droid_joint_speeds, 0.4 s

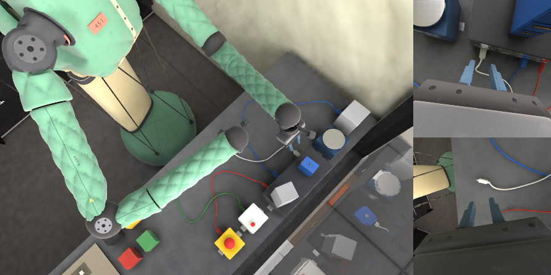R joints 52 41 -74 108 76 -91 -27, 629 -126 118, -27 10 -96, 96 1 -27, 31. L joints 32 3 -30 84 15 -90 11, 877 -11 102, 32 -11 -94, -34 -94 0, 33. Torso joints 900. Base. Camera 825 -440 1336, -22 24 -95, 89 44 -9

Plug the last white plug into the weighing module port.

[0.07, -0.07, -0.22, 0.08, -0.29, -0.03, -0.72, 0.72, 0.00, 0.00, 0.00, 0.00, 0.00, 0.00, 0.00, 0.70, 0.001, 0.000, 0.000, 0.000]
